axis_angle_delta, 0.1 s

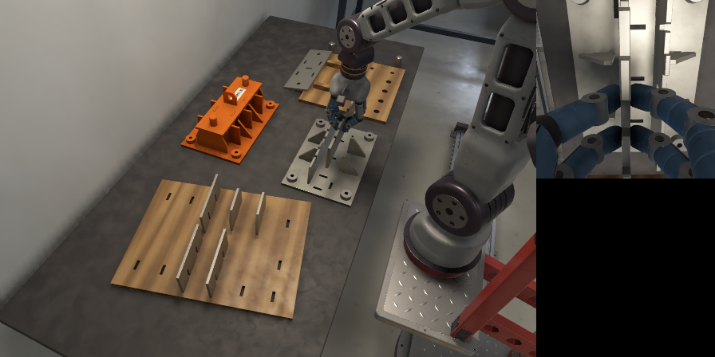R 601 -178 164, 0 1 -100, 100 0 0, 0, tips 18 -7 146, 18 8 146, -18 8 147, -18 -8 146. Base. Camera 468 618 840, 26 -60 -75, -92 -40 0

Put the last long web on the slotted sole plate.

position: -1.0 -1.4 -2.4; rotation: -0.65 0.69 -0.32 0.6; gripper: 0.0; thumb: 0.0 2.2 -1.3; index: 0.0 -3.2 -2.1; middle: 0.0 -3.3 -2.1; ring: 0.0 3.1 -2.0
base: 0.0 0.0 0.0
